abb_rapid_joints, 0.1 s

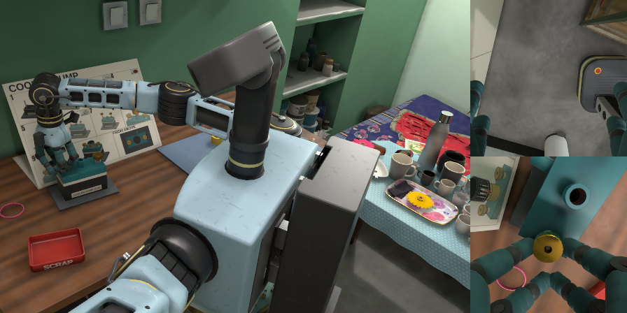R joints 90 9 -86 46 -93 93 35, 608 -93 116, 0 -1 -100, -100 -3 0, 19, tips 19 -18 130, 19 17 130, -19 7 130, -19 -4 131. L joints 30 119 -26 111 -64 88 -83, 337 472 221, 0 0 -100, 0 -100 0, 112, tips 19 66 131, 19 -66 131, -19 -66 131, -19 66 131. Torso joints 632. Base. Camera -160 576 811, 32 -78 -55, -89 -44 11
T_ROB_R: MoveAbsJ [90.1,9.2,-85.8,46.0,-93.3,93.1,34.8], vmax, fine, tool0;
T_ROB_R: g_MoveTo 19.3;
T_ROB_R: Set_thumb [18.8,-18.2,129.8];
T_ROB_R: Set_index [18.6,17.3,130.4];
T_ROB_R: Set_middle [-18.6,6.9,130.4];
T_ROB_R: Set_ring [-18.6,-3.9,130.7];
T_ROB_L: MoveAbsJ [30.3,119.5,-25.7,111.2,-63.6,88.0,-83.4], vmax, fine, tool0;
T_ROB_L: g_MoveTo 111.7;
T_ROB_L: Set_thumb [18.6,66.1,131.0];
T_ROB_L: Set_index [18.6,-66.1,131.0];
T_ROB_L: Set_middle [-18.6,-66.1,131.0];
T_ROB_L: Set_ring [-18.6,66.1,131.0];
Set_torso [631.8];
Set_base [0.0,0.0,0.0];

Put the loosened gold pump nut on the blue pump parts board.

T_ROB_R: MoveAbsJ [90.1,10.9,-85.9,49.3,-93.1,93.2,21.1], vmax, fine, tool0;
T_ROB_R: g_MoveTo 4.3;
T_ROB_R: Set_thumb [18.8,-10.0,127.0];
T_ROB_R: Set_index [18.6,2.3,124.5];
T_ROB_R: Set_middle [-18.6,-8.4,122.6];
T_ROB_R: Set_ring [-18.6,11.8,121.8];
Set_base [0.1,0.0,0.0];
